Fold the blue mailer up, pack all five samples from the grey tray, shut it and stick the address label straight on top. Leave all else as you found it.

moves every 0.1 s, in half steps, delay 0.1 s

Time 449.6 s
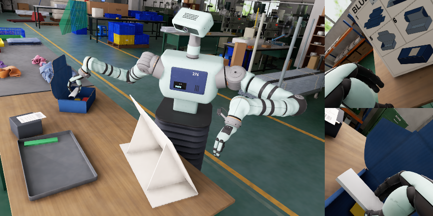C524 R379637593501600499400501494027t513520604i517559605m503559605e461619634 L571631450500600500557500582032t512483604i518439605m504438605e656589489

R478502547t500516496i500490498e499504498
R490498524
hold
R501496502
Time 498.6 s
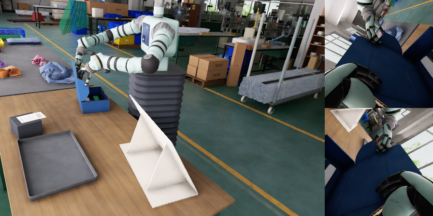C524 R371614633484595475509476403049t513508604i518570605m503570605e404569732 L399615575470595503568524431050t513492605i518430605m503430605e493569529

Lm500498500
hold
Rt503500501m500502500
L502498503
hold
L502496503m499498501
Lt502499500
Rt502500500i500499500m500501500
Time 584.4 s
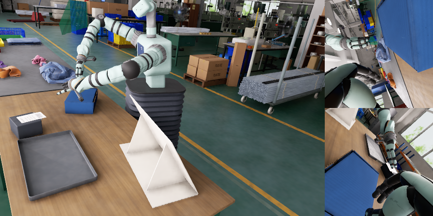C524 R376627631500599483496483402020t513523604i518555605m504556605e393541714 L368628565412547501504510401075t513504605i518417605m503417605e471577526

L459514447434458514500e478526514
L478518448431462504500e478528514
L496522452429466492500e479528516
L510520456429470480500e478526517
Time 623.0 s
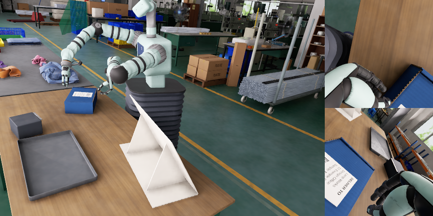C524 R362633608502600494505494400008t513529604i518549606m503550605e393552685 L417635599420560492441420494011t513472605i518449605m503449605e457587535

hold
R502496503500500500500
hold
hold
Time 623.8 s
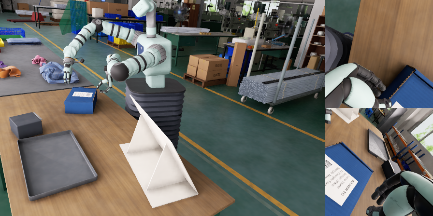C524 R364629613501600491502491400016t513525604i518554605m503554605e392548690 L416632596420560492441420494020t513476605i518444605m503444605e458583534

R520474548495508498500t500481500i500518500m500518500 L495474482t500519499i500482500m500482500
R520474548495508498500t500481500i500518500m500519500 L496472484499500498500t500519500i500481500m500481500
R522472547495508498500t500481500i500519500m500518500 L496472484t500519500i500482500m500481500
R523472549495508498500t500481498i500518498m500519499 L494472485t500515499i500486499m500485500
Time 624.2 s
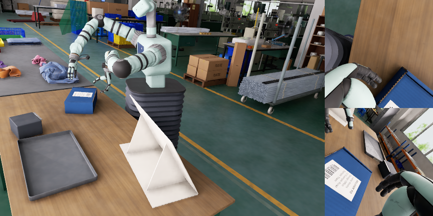C524 R368624623500599486496486401060t513504605i518576606m503576605e392541703 L415626592421561492439421494064t513499605i518422605m503422606e460578531

R523474549495508498500t500484496i500515496m500516497 L496474484501500497500
R522474547496506500500i500508496 L496474484
R521476550496506500500 L496472484
R519480551496508500500 L495470482499498498500
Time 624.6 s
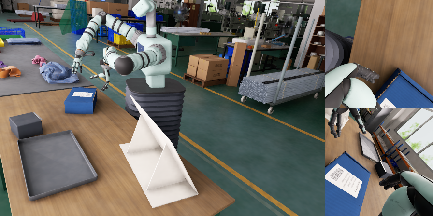C524 R373618633499598482490482402080t513486602i518591604m503594603e395536716 L414621588422562492438422494081t512510603i518412605m503411605e463573529

R519480551496508500500 L494470485
R519480551496508500500 L492472486501500497500
R519480551496508500500 L492472486501500497500
R518480549496508500500 L492472486499500498500
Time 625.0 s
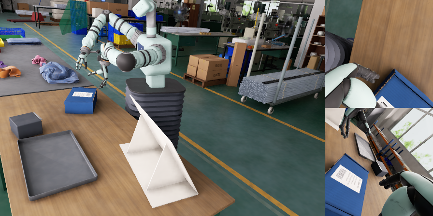C524 R377614645497597478484478404080t513485601i518591604m503595603e400533730 L412615585423564492436423493081t512510603i518412605m503411605e466568528

R517484539497506499500 L495478487499500498500
R512488525499504498500 L498484492
R507494512
R502498503500500500500 L501496497500500500500
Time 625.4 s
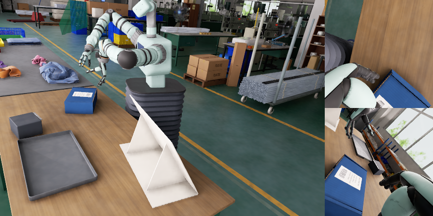C524 R380612652496597476479476405080t512485601i518591604m503595603e405532739 L411611583424565492436424493081t512510603i518412605m503411605e467565527

hold
R502496499
hold
hold
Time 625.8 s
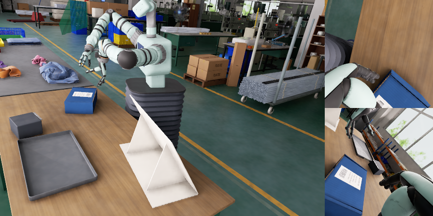C524 R379612652496597476479476405080t512485601i518591604m503595603e405532740 L410611582424565492435424493081t512510603i518412605m503411605e467565527

hold
hold
R502498499 L503498501
hold
hold
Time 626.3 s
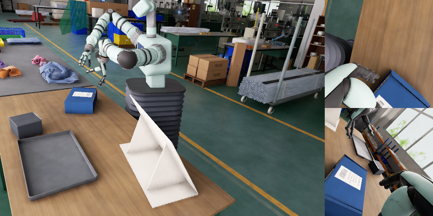C524 R380612652496597476479476405080t512485601i518591604m503595603e405532740 L411611582424565492436424493081t512510603i518412605m503411605e467565527

R503496501 L503496501
hold
hold
hold
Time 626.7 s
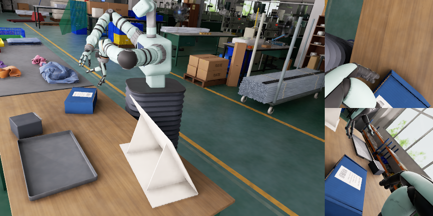C524 R380612652496597476479476405080t512485601i518591604m503595603e405532739 L411611582424565492436424493081t512510603i518412605m503411605e467565527

hold
hold
hold
hold
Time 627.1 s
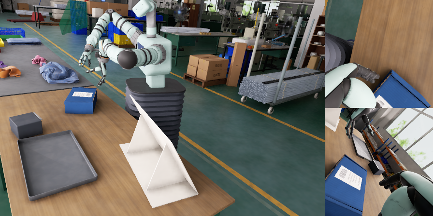C524 R380612652496597476479476405080t512485601i518591604m503595603e405532739 L411611582424565492436424493081t512510603i518412605m503411605e467565527

done
